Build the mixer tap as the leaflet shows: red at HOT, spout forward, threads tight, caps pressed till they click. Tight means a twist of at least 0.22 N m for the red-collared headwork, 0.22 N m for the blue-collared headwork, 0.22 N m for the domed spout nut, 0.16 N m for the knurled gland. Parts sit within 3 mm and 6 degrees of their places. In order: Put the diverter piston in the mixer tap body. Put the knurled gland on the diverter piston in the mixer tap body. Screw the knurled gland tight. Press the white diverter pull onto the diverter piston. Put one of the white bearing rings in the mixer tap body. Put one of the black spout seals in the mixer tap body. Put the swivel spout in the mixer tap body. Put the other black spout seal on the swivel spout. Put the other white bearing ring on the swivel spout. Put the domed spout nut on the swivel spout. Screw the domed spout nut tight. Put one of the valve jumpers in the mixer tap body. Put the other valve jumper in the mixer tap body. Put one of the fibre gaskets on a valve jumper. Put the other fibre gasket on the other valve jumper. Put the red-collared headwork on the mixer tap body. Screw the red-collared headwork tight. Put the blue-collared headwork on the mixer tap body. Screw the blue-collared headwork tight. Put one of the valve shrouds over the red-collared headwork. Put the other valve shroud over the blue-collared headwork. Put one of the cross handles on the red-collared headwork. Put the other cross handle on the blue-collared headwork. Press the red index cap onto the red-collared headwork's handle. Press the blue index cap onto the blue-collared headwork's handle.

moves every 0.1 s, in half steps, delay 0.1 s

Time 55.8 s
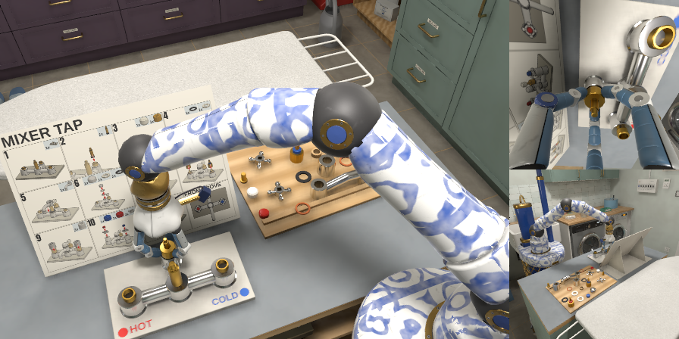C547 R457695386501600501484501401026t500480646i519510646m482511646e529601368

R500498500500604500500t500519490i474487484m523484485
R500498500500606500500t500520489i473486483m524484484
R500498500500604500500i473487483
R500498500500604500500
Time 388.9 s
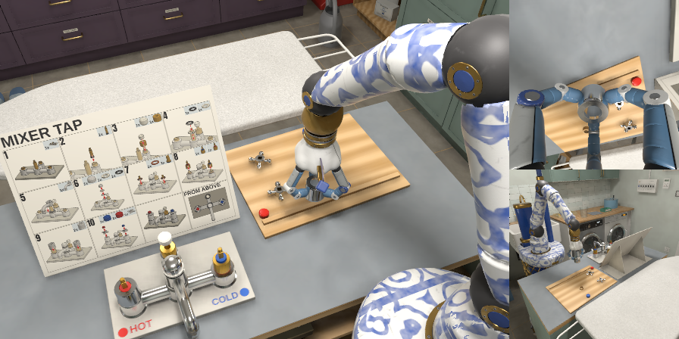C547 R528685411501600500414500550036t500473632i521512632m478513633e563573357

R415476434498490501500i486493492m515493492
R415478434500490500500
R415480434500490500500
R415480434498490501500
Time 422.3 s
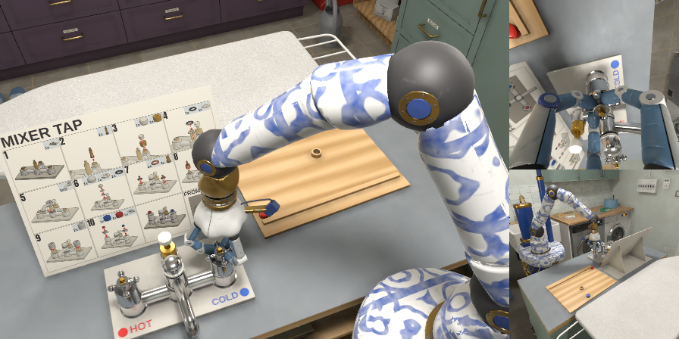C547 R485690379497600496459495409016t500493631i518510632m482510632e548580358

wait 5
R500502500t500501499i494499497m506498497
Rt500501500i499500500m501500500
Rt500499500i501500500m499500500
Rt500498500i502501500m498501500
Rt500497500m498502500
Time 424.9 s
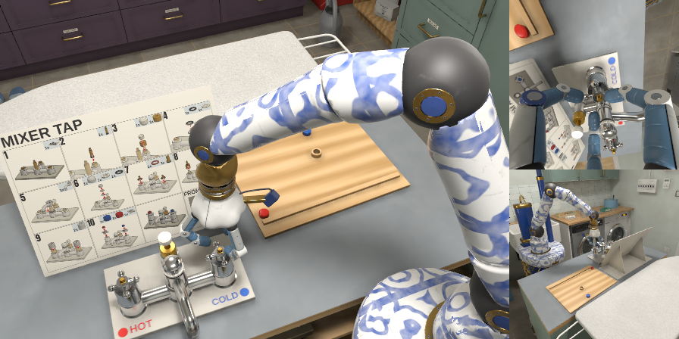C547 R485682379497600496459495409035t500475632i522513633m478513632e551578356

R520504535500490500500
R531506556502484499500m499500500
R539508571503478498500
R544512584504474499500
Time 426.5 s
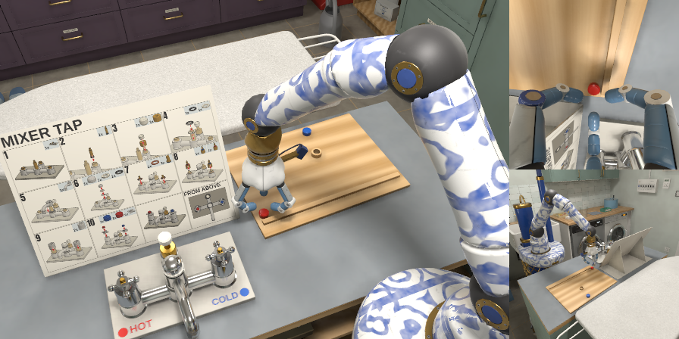C547 R505700415500600500497500400036t500474632i522513633m477513633e554586376

R500500500
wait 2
R500512500
R500524500
R500532500
R500532500e484514505
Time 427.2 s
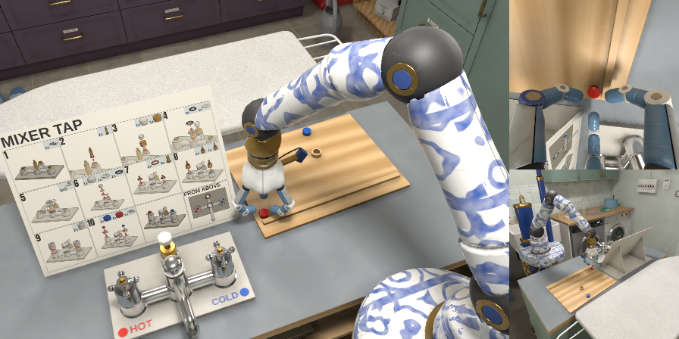C547 R505703415501600500497500400036t500474632i522513633m477513633e553587377

R500526500
R500518500
R501510502
hold
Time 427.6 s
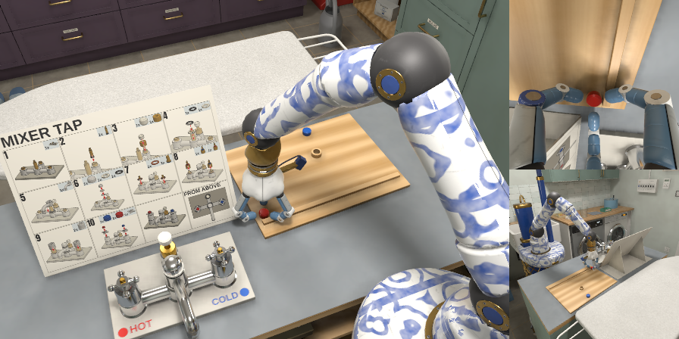C547 R505708415500600500497500400036t500474632i522513633m477513633e550589378

Ri501500500
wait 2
Rt500505500i496498501m504498500
hold
Rm504498500
R500500500t500503500i496497500m504498500
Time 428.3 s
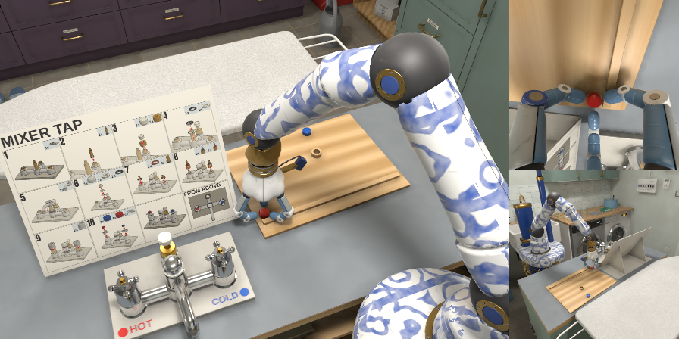C547 R505708415500600500497500400030t500478632i520512632m480511633e550589378

Rt500503500i496497500m504498500
Rt500503500i496497500m504498500
Rt500503500i496498500m504498500
Rt500504500i496498500m504498500
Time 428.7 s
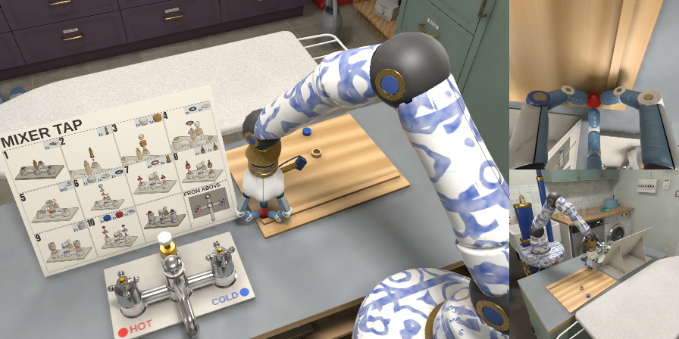C547 R505708415500600500497500400021t500481633i515509632m484509633e550589378

Rt500501499i497498498m503498498
R500498500t500506495i491495493m510494492
R500494500t500510492i485491487m516491487
R500488500t500512492i484491487m516491487
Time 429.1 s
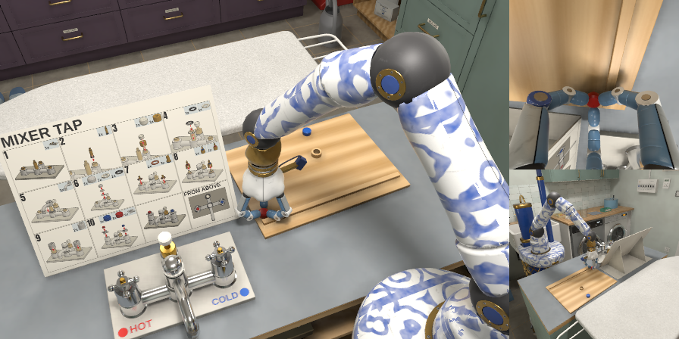C547 R505708415500600500497500400017t500483632i514507632m486508632e550589378

R500484500
R500478500
R500476500
R502476499
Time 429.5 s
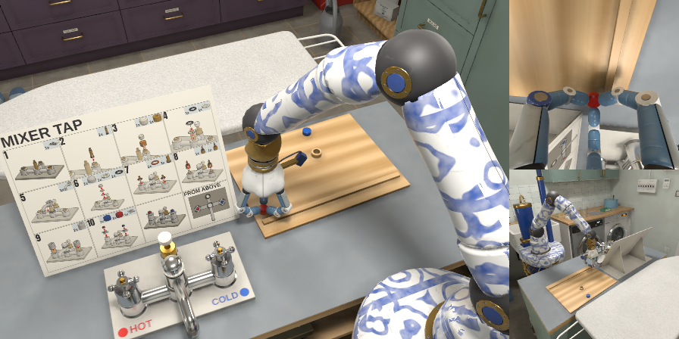C547 R505704415500600500497500400017t500483632i514507632m486508632e551588377

R500480500
R500486500
R500494500
hold
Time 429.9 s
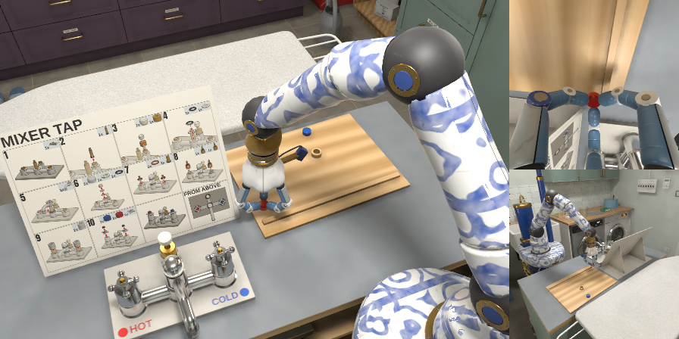C547 R505701415500600500497500400017t500483632i514507632m486508632e553586376

hold
R487488489
R471476474
R452464458
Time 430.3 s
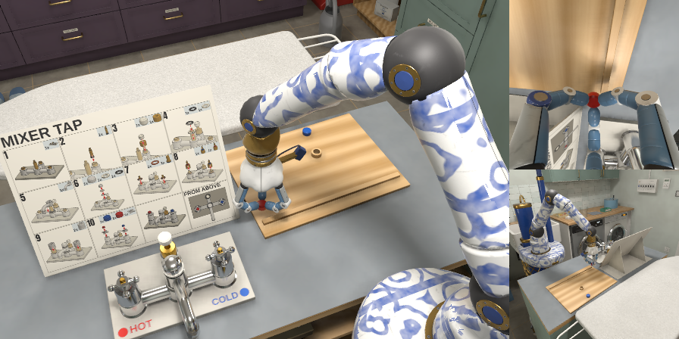C547 R503699414500600500497500400017t500483632i514507632m486508632e553586375

R440456448
R428452439
R423452435
R421456432
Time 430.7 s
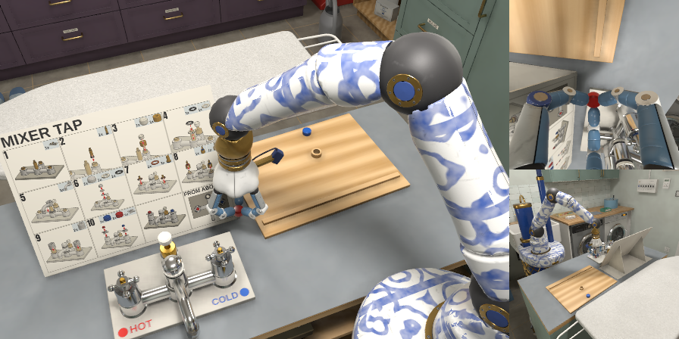C547 R490690402500600501497501400017t500483632i514507632m486508632e550584369

R421460432
R419464430
R418466428
R418470428
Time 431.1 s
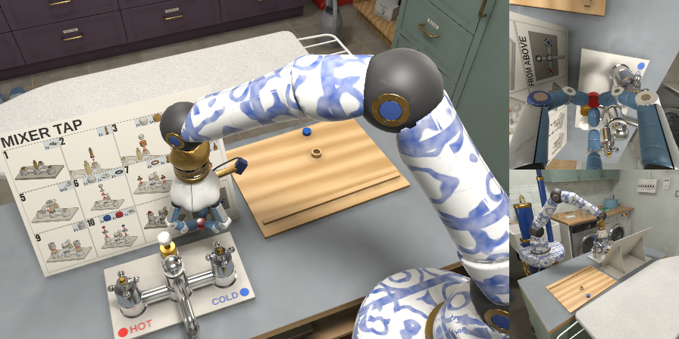C547 R473681388501600501497501400017t500483632i514507632m486508632e543585363

R418474428
R415480428e445534468
R415486428e441542466
R422498433
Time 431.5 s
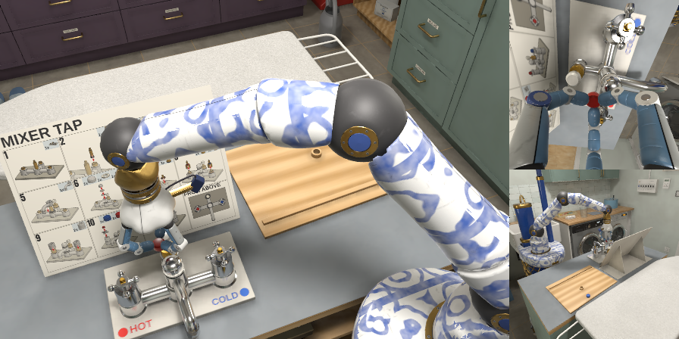C547 R455676373501600501497501400017t500483632i513507632m486508632e533591357

R432506441
R452516458
R472520476
R487514489
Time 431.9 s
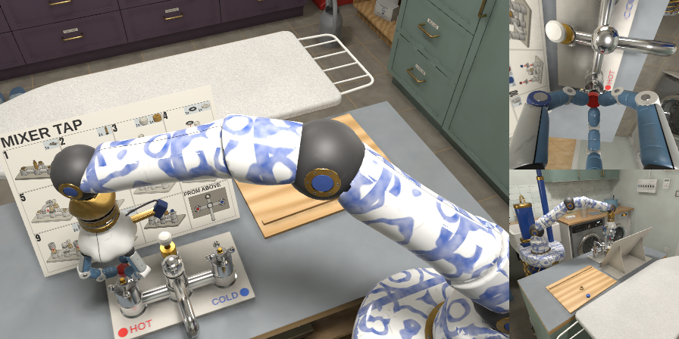C547 R442678363501600501497501400017t500483632i513507632m486508632e522601352

hold
hold
hold
hold
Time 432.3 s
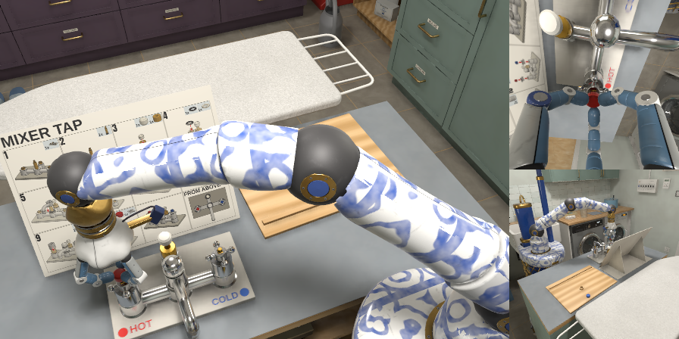C547 R441679362500600501497501400017t500483632i513507632m486508632e521603351

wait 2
R501502502
R501506502
R501508502
R500508500
R500506500500492500500
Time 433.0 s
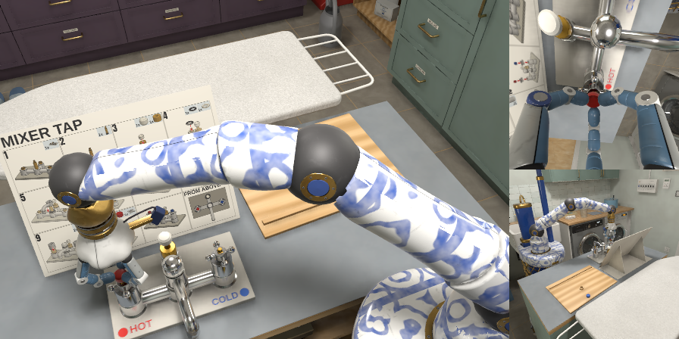C547 R442681362500600501497501400017t500483632i513507632m486508632e521603352

R499504498500488500500
R499502498500506500500
R499502498500522500500
R502500499500506500500
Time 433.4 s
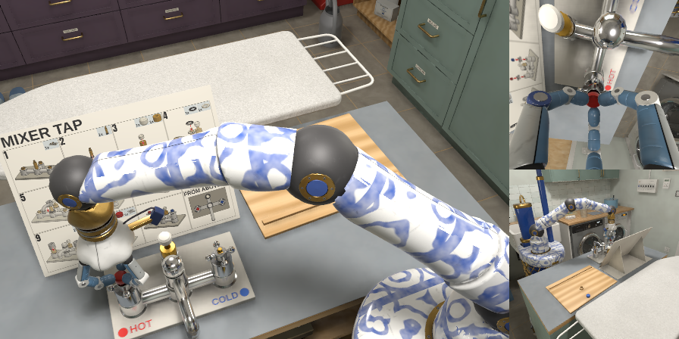C547 R441682362500600501499501400017t500483632i513507632m486508632e520604352

R503500500500484500500
R503500500500494500500
R501500502500514500500
R500500503500504500500
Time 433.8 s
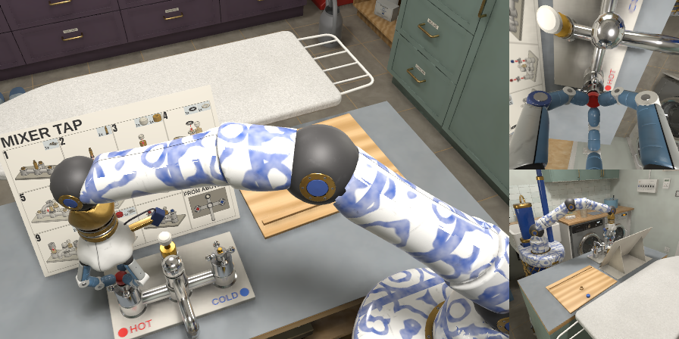C547 R442682362500600501499501400017t500483632i513507632m486508632e520603352

R498500501500486500500
R498500501500496500500
R499500498500516500500t500512491i485492488m515490488
R500502500500512500500
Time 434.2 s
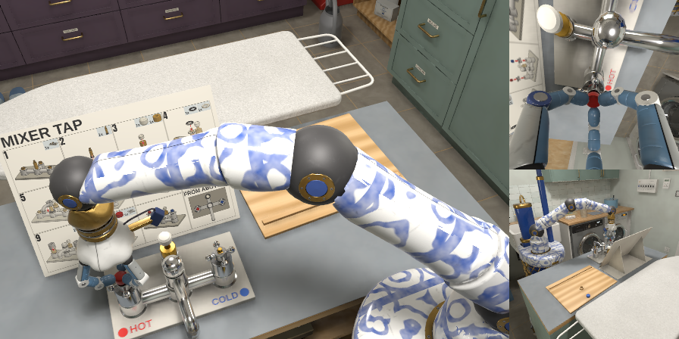C547 R441682362500600501499501400017t500483632i513507632m486508632e520604352

R500504500500496500500
R501504502500492500500
hold
hold
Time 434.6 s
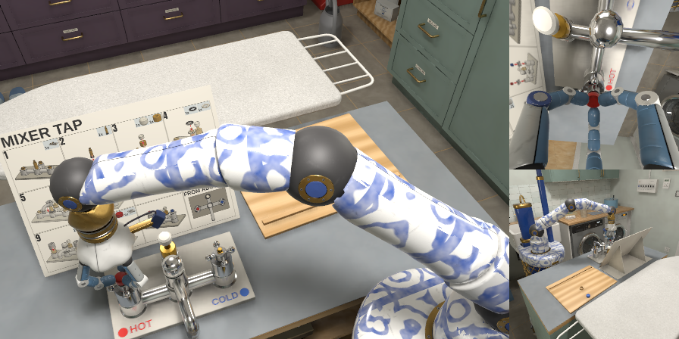C547 R441683362501600501496501400017t500483632i513507632m486508632e520604352

hold
R500504500
R500506500
R500508500
R500508500
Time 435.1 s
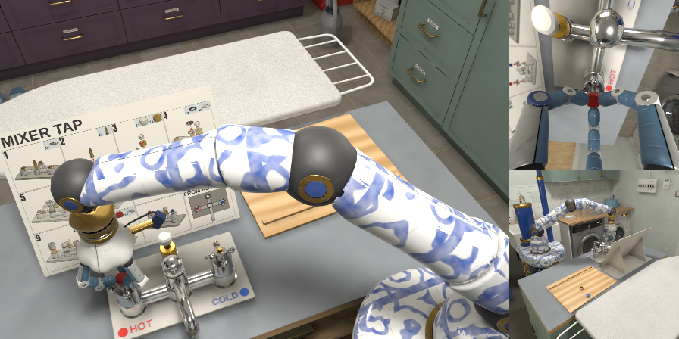C547 R441683362500600501497501400017t500483632i513507632m486508632e520604352

R500508500
hold
hold
R500502500
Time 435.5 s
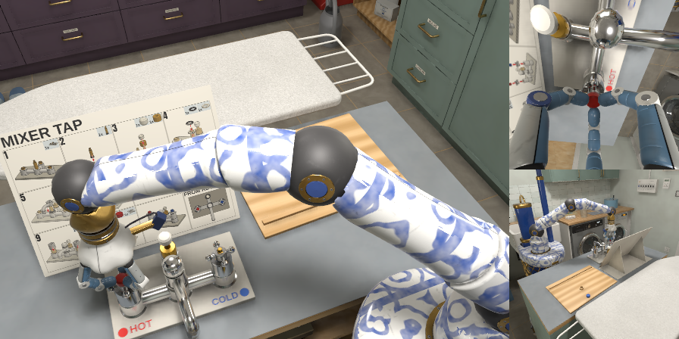C547 R441683362500600501497501400017t500483632i513508632m486508632e520604352

R500496500
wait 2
Rt500509494i488493492m512492492
Rt500503498i496498498m504497498
Rt500499500i501500500m499500500
Rt500498500i501501500m499501500
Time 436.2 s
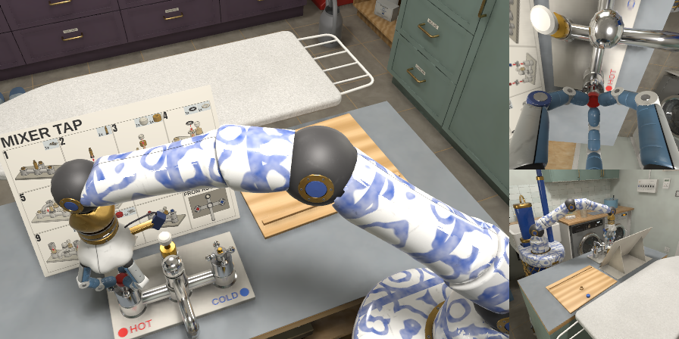C547 R441683362500600501497501400017t500483632i513507632m486508632e520604352

Ri502501500m498501500
Rt500497500i503502500m497502500
Rt500496500i505503500m496503500
Rm496502500
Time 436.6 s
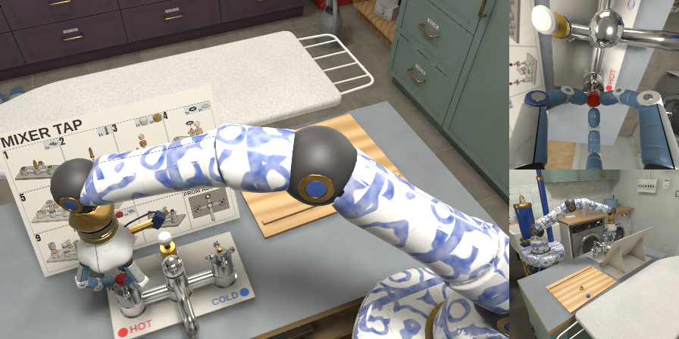C547 R441683362500600501497501400022t500480632i516509632m483509632e520604352

hold
hold
R501498502
R501492502
R500486500
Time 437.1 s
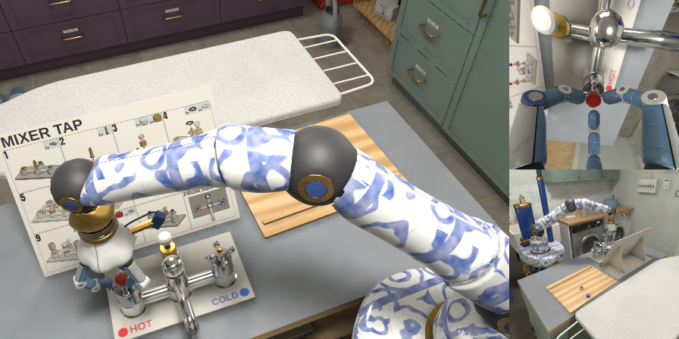C547 R441683362501600501497501400029t500478632i519511632m480511632e520604352

R500482500
R500480500
R500486500
hold
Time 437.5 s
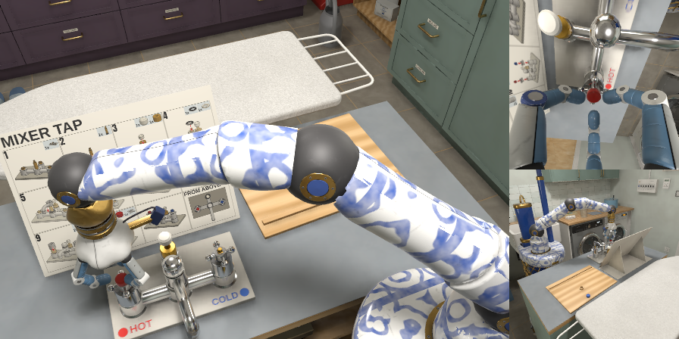C547 R441680362500600501497501400029t500478632i519511632m480511632e521603352

hold
hold
R517492510500504500500t500497500i503502500m497502500
R534486520500508500500
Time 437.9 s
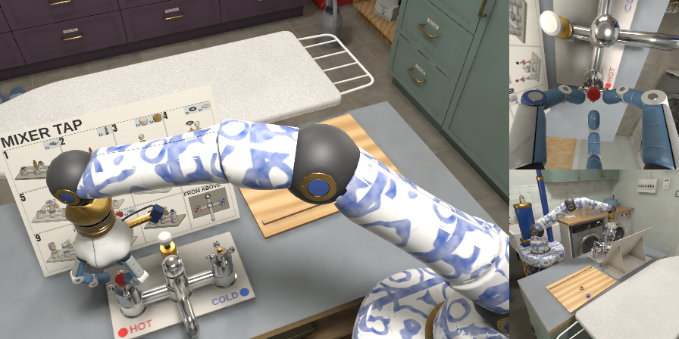C547 R442679362501600501496501400029t500477632i519511632m480511632e521603352

R558486535500514500500
R573494546500520500500
R584500560500522500500
R588504567499524498500
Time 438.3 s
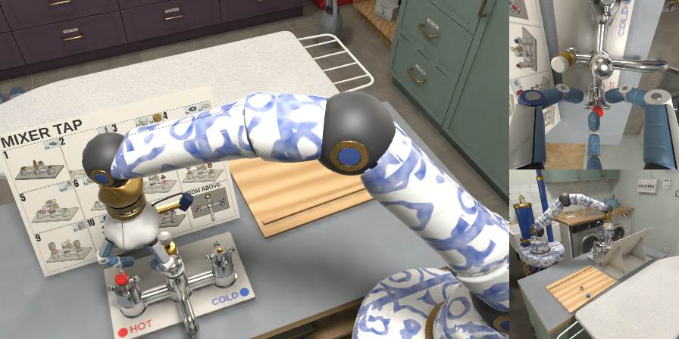C547 R454677370500600501485501401036t500475632i522513632m477513632e529593354

R588508570499524498500e551462512
R585510572499524498500
R583512573500526500500
R581512577502526499500
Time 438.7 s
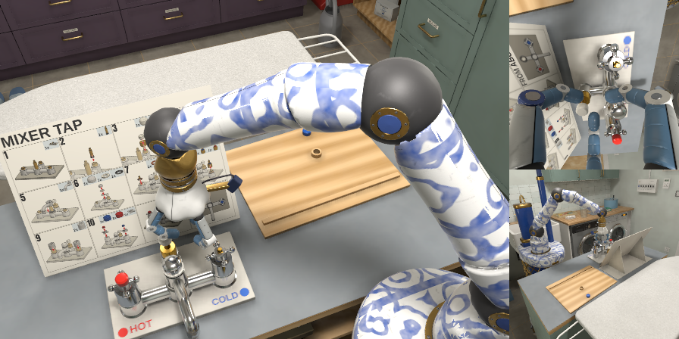C547 R473679384500600500468500405036t500475632i522513632m477513632e541585358

R578512579500524497500
R576514581500524497500
R574514585500524500500
R571514584500524500500
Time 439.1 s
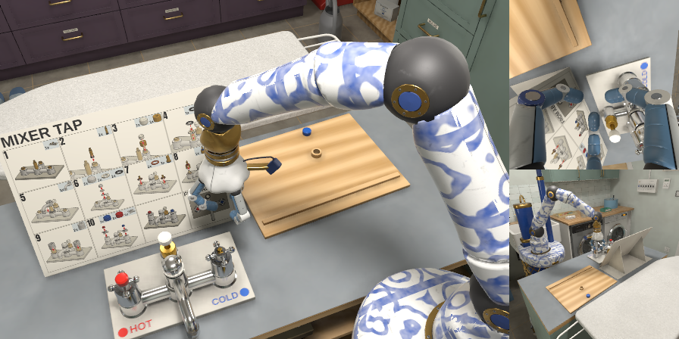C547 R489682401500600500451500413036t500475632i522513632m477513632e549581362

R568516587499526498500
R566516588500526497500
R565516589502524499500
R564516592502524499500
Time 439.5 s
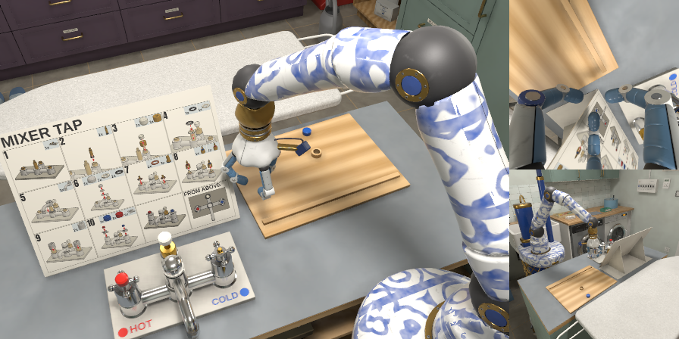C547 R503685419501600500436500423036t500475632i522513632m477513632e553582369

R560518592500524500500
R557518595500524500500
R555518596503524500500e503530545
R552518596503524500500e501534546
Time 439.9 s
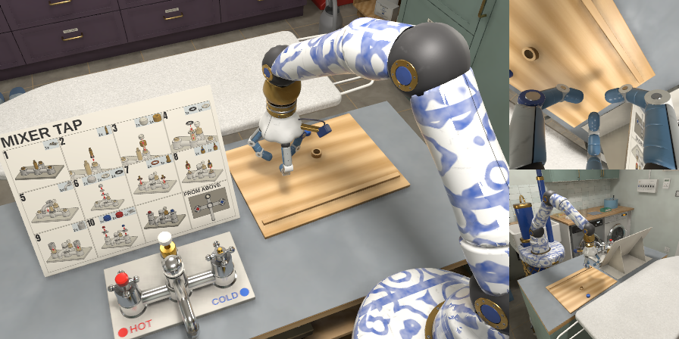C547 R516689438501600499424500435036t500475632i522513632m477513632e556587379

R551520597502526499500
R547520599500526500500
R544522601501524502500
R540524599503524500500
